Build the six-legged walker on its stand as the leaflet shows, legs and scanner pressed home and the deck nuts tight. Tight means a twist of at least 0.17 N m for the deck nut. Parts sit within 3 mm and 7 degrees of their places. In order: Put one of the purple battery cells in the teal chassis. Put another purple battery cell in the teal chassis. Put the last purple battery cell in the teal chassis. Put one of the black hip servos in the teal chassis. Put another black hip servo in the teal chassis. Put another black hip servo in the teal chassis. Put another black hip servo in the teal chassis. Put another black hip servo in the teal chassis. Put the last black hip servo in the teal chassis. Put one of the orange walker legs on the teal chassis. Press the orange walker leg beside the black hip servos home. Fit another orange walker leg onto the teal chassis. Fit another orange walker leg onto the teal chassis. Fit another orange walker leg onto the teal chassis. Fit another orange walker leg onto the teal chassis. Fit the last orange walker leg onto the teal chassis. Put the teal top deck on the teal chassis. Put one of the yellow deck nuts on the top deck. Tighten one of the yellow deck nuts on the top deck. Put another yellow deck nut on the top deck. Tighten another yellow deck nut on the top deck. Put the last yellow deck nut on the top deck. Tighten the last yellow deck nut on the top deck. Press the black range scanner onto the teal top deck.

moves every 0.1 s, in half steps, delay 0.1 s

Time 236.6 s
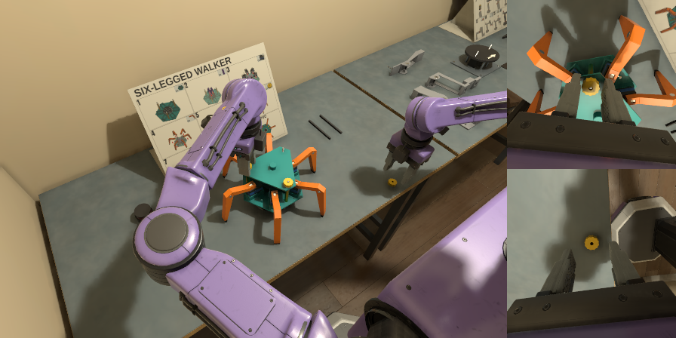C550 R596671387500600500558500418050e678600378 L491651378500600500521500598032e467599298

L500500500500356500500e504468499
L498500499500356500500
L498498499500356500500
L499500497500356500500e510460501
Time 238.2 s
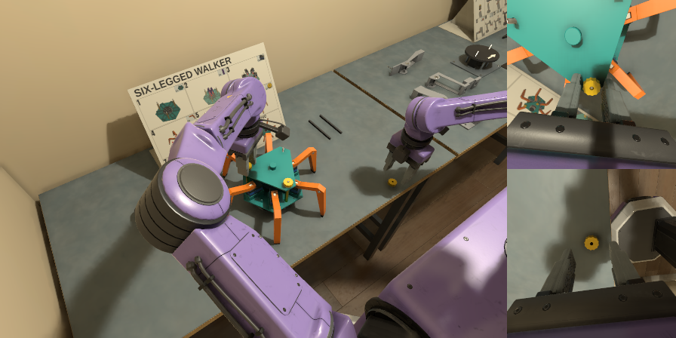C550 R596671387500600500558500418050e678600378 L491651378500600500458500409032e476574299

L500500500500504500477
L500500500500514500500
L500500500500554500500e486520497
L502500501500598500500
L502500501500630500500e474542495
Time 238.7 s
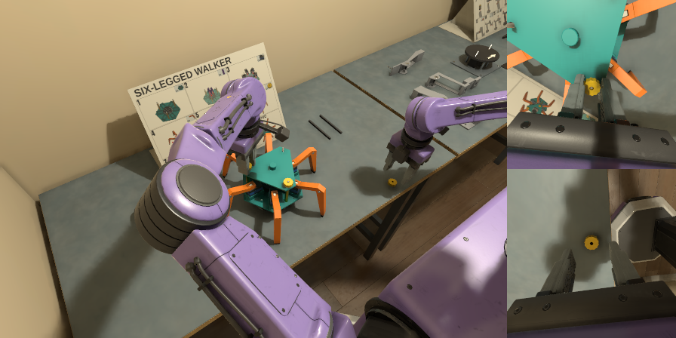C550 R596671387500600500558500418050e678600378 L491651378500600500449500414023e476575299

L502500501501640498500
L500500500501642498500e478546496
L500500500501642498500
L500498500501642498500e484544498
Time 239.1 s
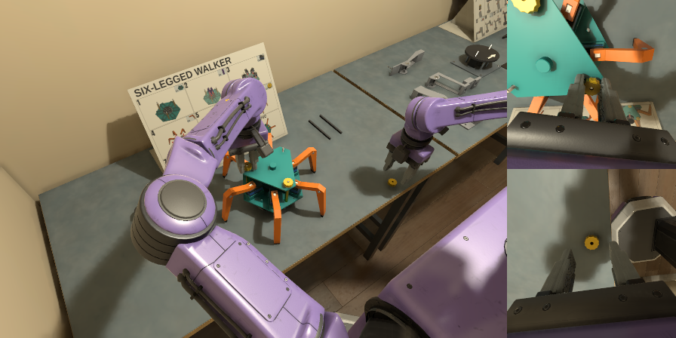C550 R596671387500600500558500418050e678599378 L491651378500600500403500477023e472582298

L500498500501642498500
L500498500501642498500e487546502
L500498500501642498500
L500498500501642498500e490546503
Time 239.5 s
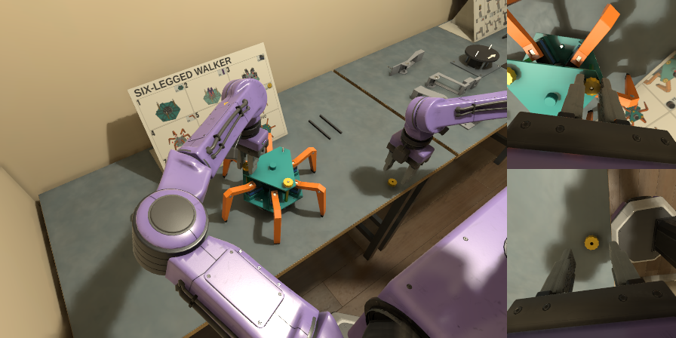C550 R596671387500600500558500418050e678600378 L491651378500600500419500559023e469589298

L500498500501644498500
L500498500499644497500e496538501
L500498500498642499500e499536504
L500498500500642500500
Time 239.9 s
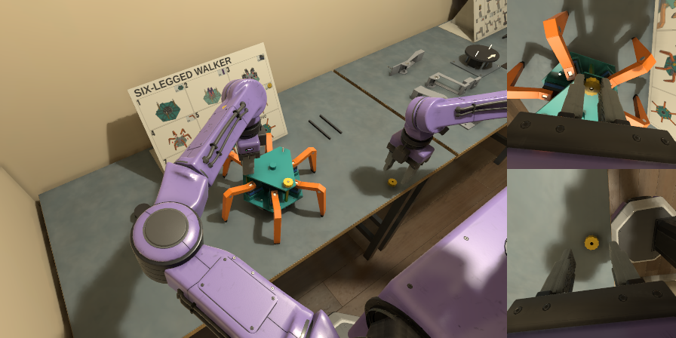C550 R596671387500600500558500418050e678599378 L491651378500600500492500600023e467596297

L500498500500642500500e500542506
L500498500500644500500
L499498502500642500500e503542503
L501498503501642498500
